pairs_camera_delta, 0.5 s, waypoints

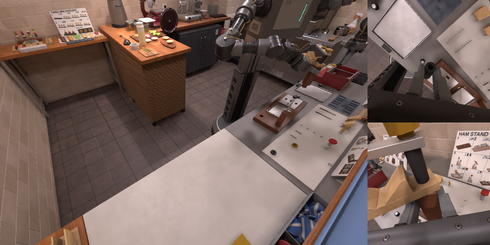R 706 -279 822, 90 41 16, -19 70 -69, 32. L 1006 -383 964, -1 71 71, -34 66 -67, 17. Base. Camera 1580, 0 -70 -71

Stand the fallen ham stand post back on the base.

R: position x=-3 y=+0 z=-1 rotation rx=+0.2 ry=+0.3 rz=-0.2 grip=-10 | L: position x=-3 y=+0 z=-1 rotation rx=+0.0 ry=+0.1 rz=-0.1 grip=-17 | base forward=+0 left=+0 turn_left=-1.9
